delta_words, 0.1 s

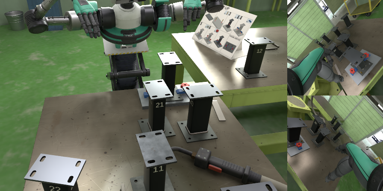R -218 372 1052, 6 99 -9, 54 -10 -84, 96, tips 15 -12 123, 21 104 125, 4 106 125, -13 107 122, -27 103 103. L 193 375 1140, -1 99 -11, 16 11 98, 57, tips 15 -1 125, 20 -96 126, 5 -49 101, -10 -40 66, -21 -39 60. Base. Camera 722, 0 55 83, 100 0 0

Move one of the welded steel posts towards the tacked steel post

Rt500501500i500501499m500500500r500500500l500501499 L open 39t500512498i503491499m504450526r500500500l500500500 B500500500
